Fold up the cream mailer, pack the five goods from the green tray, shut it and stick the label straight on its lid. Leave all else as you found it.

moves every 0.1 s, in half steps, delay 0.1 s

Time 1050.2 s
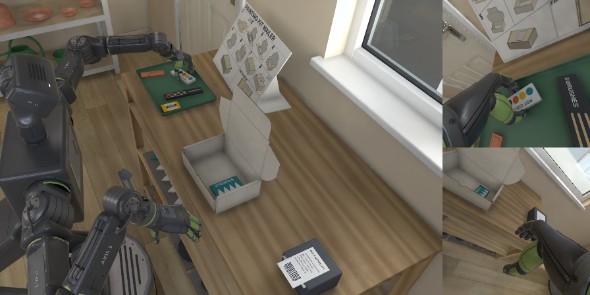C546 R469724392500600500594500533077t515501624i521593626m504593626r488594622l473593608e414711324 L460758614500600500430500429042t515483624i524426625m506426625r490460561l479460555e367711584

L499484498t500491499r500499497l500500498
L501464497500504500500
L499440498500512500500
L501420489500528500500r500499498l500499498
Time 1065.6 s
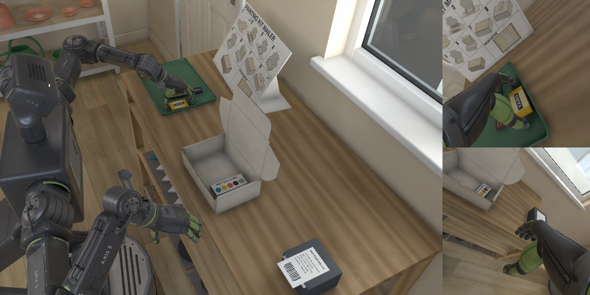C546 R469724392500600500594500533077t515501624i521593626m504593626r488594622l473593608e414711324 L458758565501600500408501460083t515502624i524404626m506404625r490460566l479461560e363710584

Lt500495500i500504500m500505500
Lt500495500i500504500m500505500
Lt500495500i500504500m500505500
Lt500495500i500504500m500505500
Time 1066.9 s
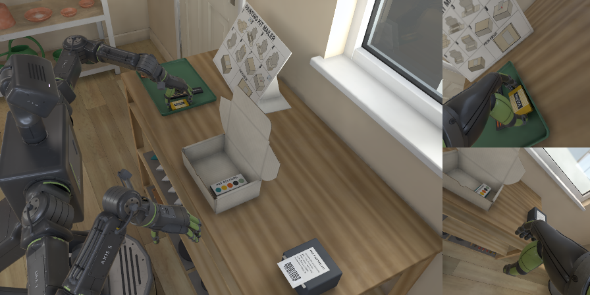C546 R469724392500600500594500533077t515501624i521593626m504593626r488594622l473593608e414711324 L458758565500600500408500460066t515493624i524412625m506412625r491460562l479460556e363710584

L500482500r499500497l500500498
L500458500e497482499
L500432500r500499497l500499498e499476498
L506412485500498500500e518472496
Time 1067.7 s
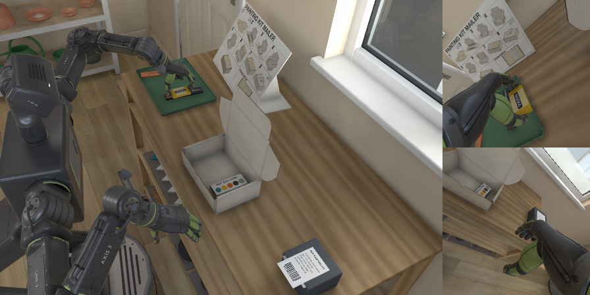C546 R469724392500600500594500533077t515501624i521593626m504593626r488594622l473593608e414711324 L461734550500600500410500457066t515493624i524412625m506412625r490459557l478459552e375699581

L531490380500496500500e593452462
L534492381500496500500
L534494381r500499499
L538498382498498501500
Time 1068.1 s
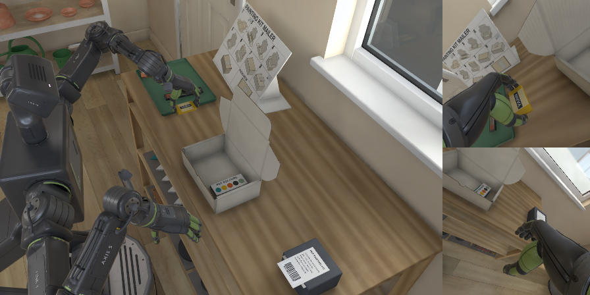C546 R469724392500600499594500533077t515501624i521593626m504593626r488594622l473593608e415711324 L468732527500600500411500455066t515493624i524412625m506412625r490458556l478458551e391691575

L546498385497498499500e594468422
L554500391e589472413
L559500394e585484408
L563502399500498500500e579494404
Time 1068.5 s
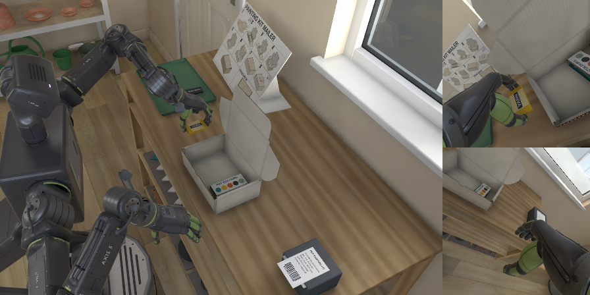C546 R469724392500600500594500533077t515501624i521593626m504593626r488594622l473593608e415711324 L480732499500600500411500454066t515493624i524412625m506412625r490458556l478458551e417684553

L566506402e570498401
L557528418e556512416
L538558443e542530444
L520582470e530542471
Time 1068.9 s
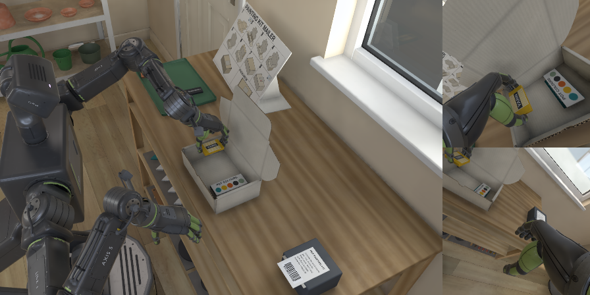C546 R469724392500600500594500533077t515501624i521593626m504593626r488594622l473593608e415711324 L493739481499600500412499453066t515493624i524412625m506412625r490458556l478458551e430686535

L509594490e521546489
L502582499
L496554499
L494528500
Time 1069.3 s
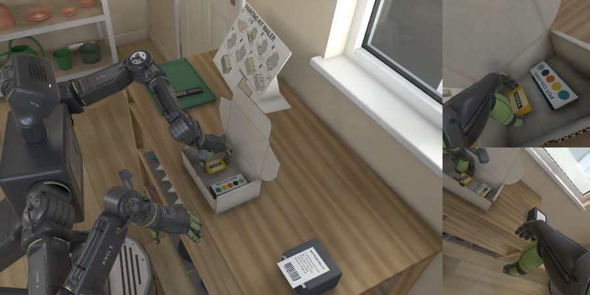C546 R469724392500600500594500533077t515501624i521593626m504593626r488594622l473593608e415711324 L494755479500600500412500453066t515493624i524412625m506412625r490458556l478458551e433693534

L496510501
hold
hold
hold
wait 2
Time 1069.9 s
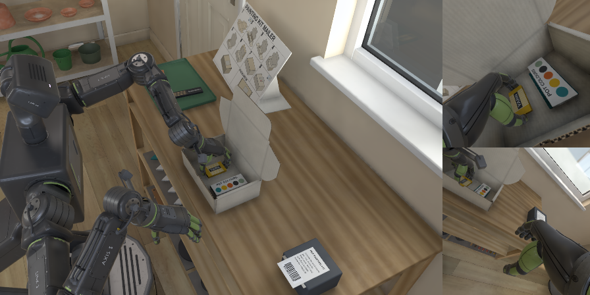C546 R469724392500600500594500533077t515501624i521593626m504593626r488594622l473593608e415711324 L494758479500600500412500453066t515493624i524412625m506412625r490458556l478458551e433696534

L495496504
hold
hold
Lt502490500i499505500
hold
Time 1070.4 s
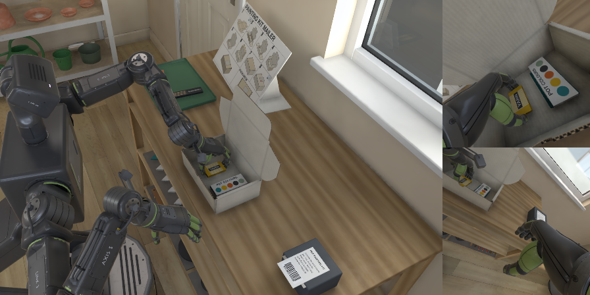C546 R469724392500600500594500533077t515501624i521593626m504593626r488594622l473593608e415711324 L493758480500600500412500453066t515493624i524412625m506412625r490458556l478458551e433695534

Lt501493500i499503500m500504500
Lt500498500i500501500m500501500
Lt499501500i501499500m500499500
Lt499503500i501497500m500497500
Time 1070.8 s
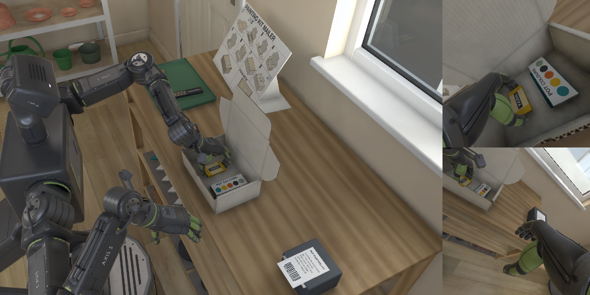C546 R469724392500600500594500533077t515501624i521593626m504593626r488594622l473593608e415711324 L493758480500600500412500453067t516494624i523411625m506412625r490458556l478458551e433695534

Lt499505500i500495500m500495500
Lt500506500i500495500m500495500r500500503l501502502
Lt500504500i500498500m500497500r500501504l500501503
Lr500502507l501502506
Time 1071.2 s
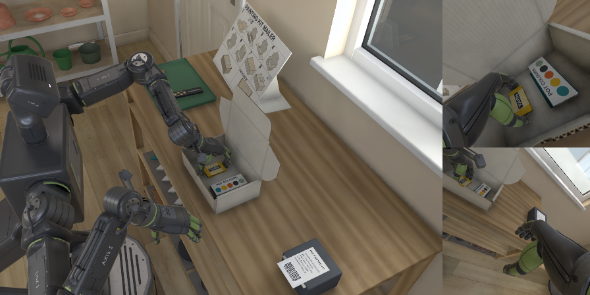C546 R469724392500600500594500533077t515501624i521593626m504593626r488594622l473593608e415711324 L493758480500600500412500453078t515499624i524406625m506407625r490458557l478459552e433695534

L498492501r500500504
L501456502r500500504l500500503
L501416504r500500502l500500502e487456498
L492392515l500500502e479444505
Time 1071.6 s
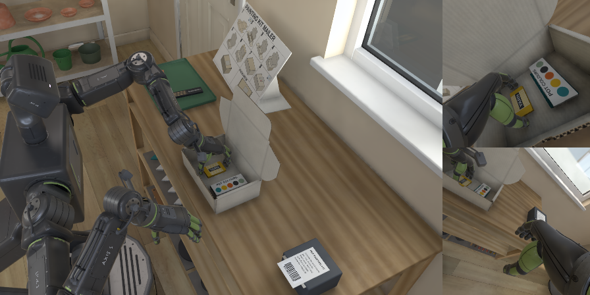C546 R469724392500600500594500533077t515501624i521593626m504593626r488594622l473593608e415711324 L494752480500600500412500453079t515500624i524407625m506406625r490459563l478460557e432691534

L478392529500496500500r500500502e471450520
L458422558500494500500r500500502e458462550
L443460587500492500500e447478575
L435486602500490500500r500501501e440494586
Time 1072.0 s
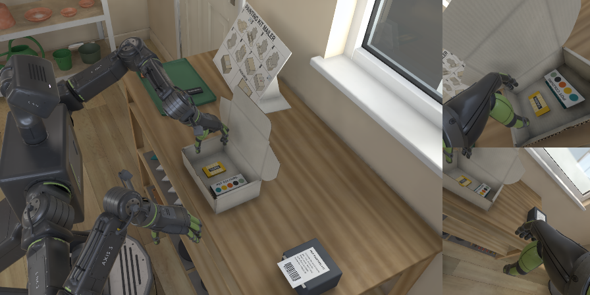C546 R469724392500600500594500533077t515501624i521593626m504593626r488594622l473593608e415711324 L489734486500600500413500451079t515500624i524407625m506406625r490459565l479460559e426683540

L435498602500488500500l500501501e436504585
L436506604500486500500e432510580
L437506608501482502500e426514575
L443504612501476502500e425516565
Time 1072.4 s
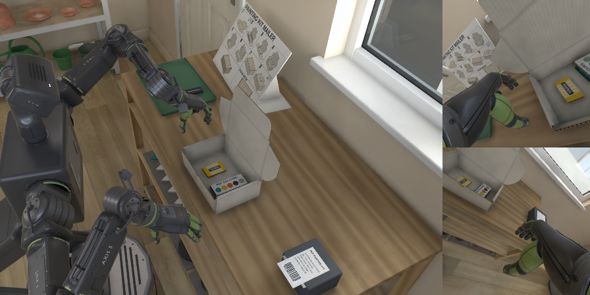C546 R469724392500600500594500533077t515501624i521593626m504593626r488594622l473593608e414711324 L473733511501600500419501442079t515500624i524407625m506406625r490460566l478461560e407684563

L450500614501470502500e428518556
L452502615501464502500e430518549
L450510616501462502500
L448510617500460500500
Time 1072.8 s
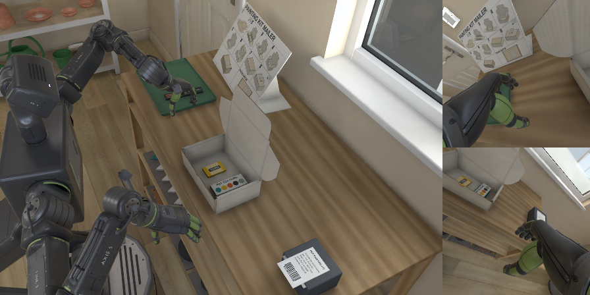C546 R469724392500600500594500533077t515501624i521593626m504593626r488594622l473593608e414711324 L464733533501600500432500427079t515500624i524407625m506406625r490460566l478461560e395688572

L449508618500460500500
L449506618501462502500
L447504619501460502500e430528524
L444506616500460500500e432526517
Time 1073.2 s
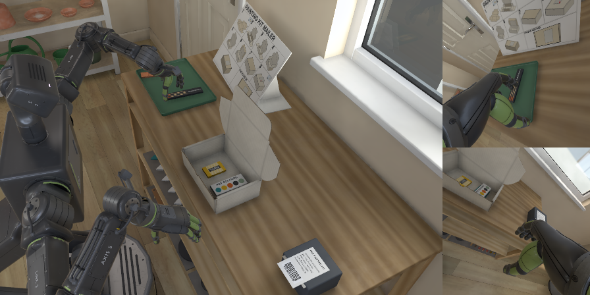C546 R469724392500600500594500533077t515501624i521593626m504593626r488594622l473593608e414711324 L451735561500600499460499409079t515500624i524407625m506406625r490460566l478461560e374697581

L443506614502460499500
L447506611503462501500
L448504610501462502500
L451504611500460500500
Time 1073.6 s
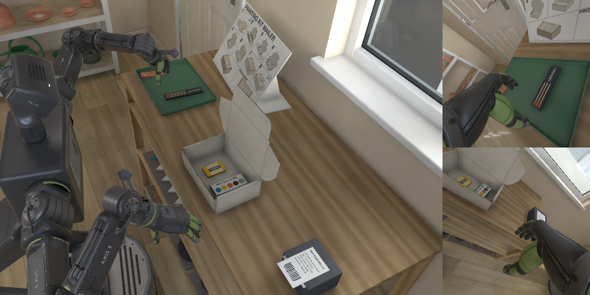C546 R468724392500600500594500533077t515501624i521593626m504593626r488594622l473593608e414711324 L438737586500600499488499401079t515500624i524407625m506406625r490460566l478461560e362704584

L452506613502460499500
L452508615503460501500
L457506605503464501500
L475502563503478501500
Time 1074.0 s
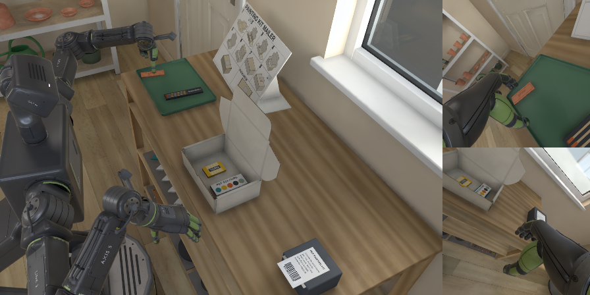C546 R468724392501600500594500533077t515501624i521593626m504593626r488594622l473593608e414711324 L429738608501600499515499401079t515500624i524407625m506406625r490460566l478461560e357707584

L494500521
hold
hold
L501498497500500500500
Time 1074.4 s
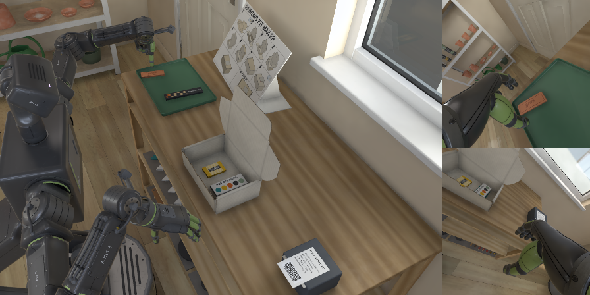C546 R469724392500600500594500533077t515501624i521593626m504593626r488594622l473593608e414711324 L425739616500600500524500403079t515500624i524407625m506406625r490460566l478461560e357708584

hold
Li499499500m500501500
Lt500503500i497496500m499514497
Lt500507500i494492500m499538481
Lt500510499i493490499m499545463
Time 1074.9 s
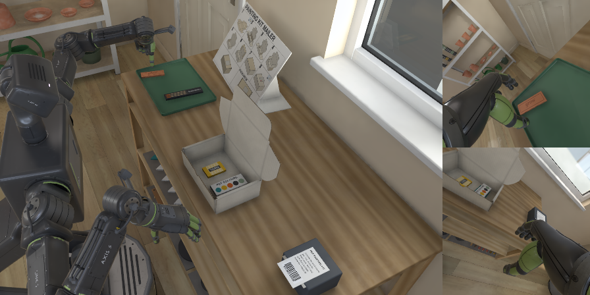C546 R469724392500600500594500533077t515501624i521593626m504593626r488594622l473593608e414711324 L425739616500600500525500403077t515501624i522404625m506414624r490460566l478461560e357708584

Lt500509498i494492498m501533457
Lt500506499i498496499m501515471
Li498499499m501504488
Li499500500m500501493
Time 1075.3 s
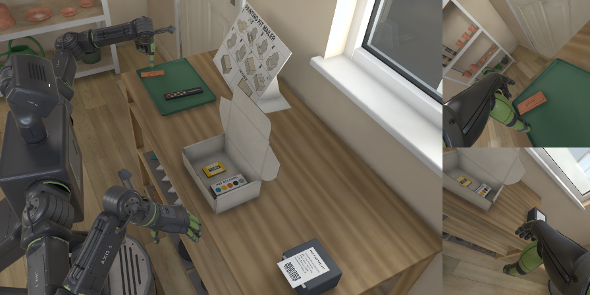C546 R469724392500600500594500533077t515501624i521593626m504593626r488594622l473593608e414711324 L425739616500600500524500403071t515511623i516394624m506455581r490460566l478461560e357708584

Lm500500495
L502504499t500488502i499506501
L504524501t500483500i500512501
L504548501t500485499i500513501
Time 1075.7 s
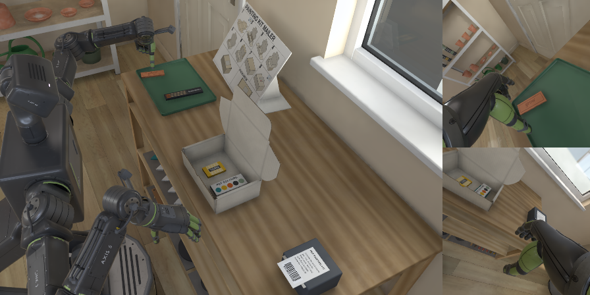C546 R469724392500600500594500533077t515501624i521593626m504593626r488594622l473593608e414711324 L426740616500600500524500403064t515507624i515399625m506456574r490460566l478461560e357708584

L504556501t500490494i500511494e491504499
L504552501t501489487i500511487
L503532501t501489485i501512483
L500516500t501491489i501508489
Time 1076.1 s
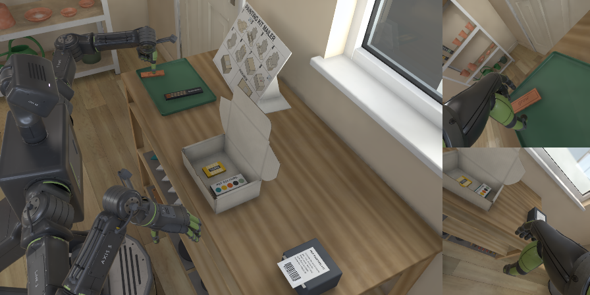C546 R469724392501600500594500533077t515501624i521593626m504593626r488594622l473593608e414711324 L426751617500600500524500403037t516489616i515417617m506456574r490460566l478461560e356709584

Lt499497497i500502499m500500499r500500499l501499499
L500500500t500498497i500502498m500501500r499500500l501500500
Lt500498498i501503497m500500499l500500499
Lt500495497i501506495m500500497r500500498l500500498
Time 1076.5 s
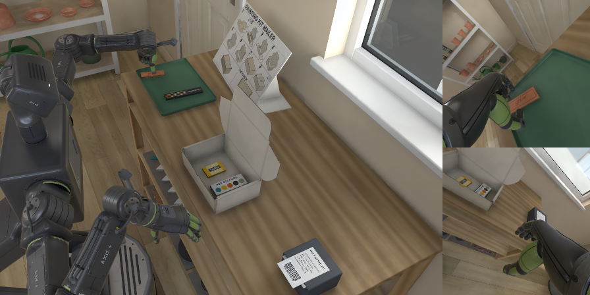C546 R469724392500600500594500533077t515501624i521593626m504593626r488594622l473593608e414711324 L426753617500600500524500403028t516483608i516423610m506457574r490460566l479461560e356709584

Lt500500499i500500499m500500501r501500500l500499500
Lt500501500m500500501l500500501
L503498497m500500502r500500501
hold
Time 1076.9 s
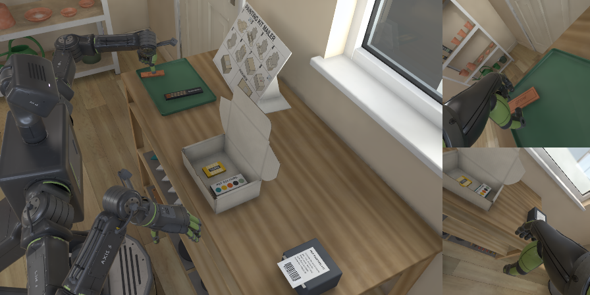C546 R469724392500600500594500533077t515501624i521593626m504593626r488594622l473593608e414711324 L426753617500600500524500403025t516481606i516425607m506457574r491460565l479461559e356709584

hold
hold
L496508508
L492520513
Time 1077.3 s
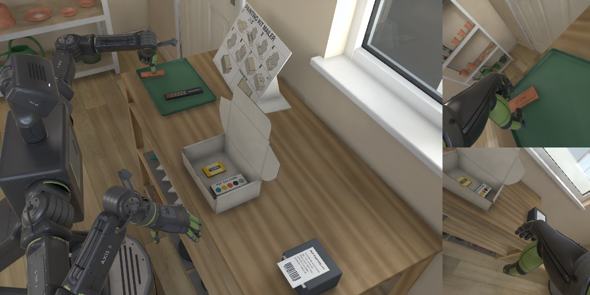C546 R469724392500600500594500533077t515501624i521593626m504593626r488594622l473593608e414711324 L427752617500600500524500403027t516482606i516424607m506456574r490460566l478461560e356709584

L493532511
L497538503
L498536501
L500528500501500497500
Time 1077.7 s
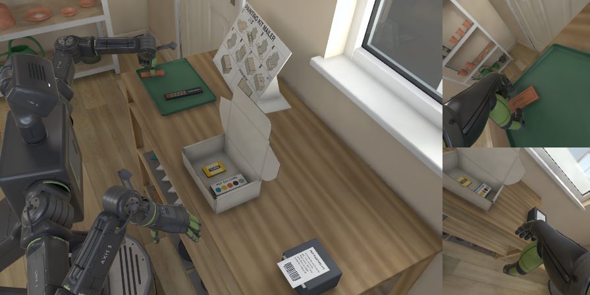C546 R468724392500600500594500533077t515501624i521593626m504593626r488594622l473593608e414711323 L425760619500600500524500403027t516482606i516424607m506456574r490460566l478461560e355711584

L502514499
hold
Li500499501
hold
